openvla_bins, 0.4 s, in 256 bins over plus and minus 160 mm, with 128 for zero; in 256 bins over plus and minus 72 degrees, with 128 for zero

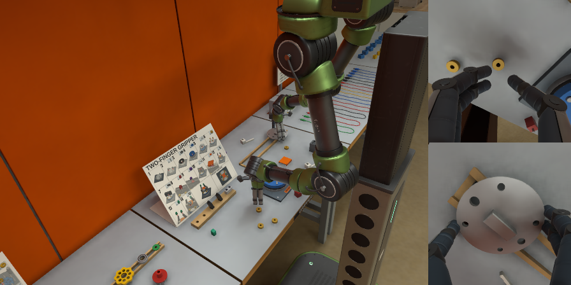R 365 -58 1917, 11 82 56, 18 53 -83, 113, tips 0 -65 145, 12 66 146, -12 65 147. L 191 240 1419, 10 82 56, 17 -57 81, 22, tips 0 20 145, 12 -19 146, -12 -19 147. Base. Camera 1883, -10 -82 -56

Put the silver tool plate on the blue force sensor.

114 144 66 128 128 128 199 128 128 128 128 128 128 128 128 128 128 128 128 128 128 128 46 128 128 128 128 128 128 128 128 128 128 128 128
